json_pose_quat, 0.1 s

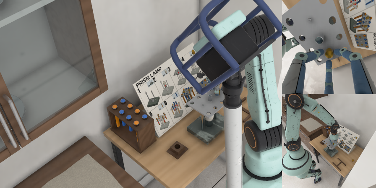R 347 -137 989, 1 -1 -100, 64 -77 1, 32, tips 0 -24 147, 21 12 147, -21 12 147. Base. Camera -539 819 2231, 61 -38 -70, -59 -80 -9
{"arm": {"position": [0.347, -0.137, 0.989], "rotation": [0.005, 0.941, 0.338, 0.001], "gripper": 0.032, "thumb": [0.000, -0.024, 0.147], "index": [0.021, 0.012, 0.147], "middle": [-0.021, 0.012, 0.147]}, "base": [0.000, 0.000, 0.000]}

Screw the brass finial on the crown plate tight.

{"arm": {"position": [0.347, -0.136, 0.988], "rotation": [0.001, 0.829, 0.560, 0.000]}}
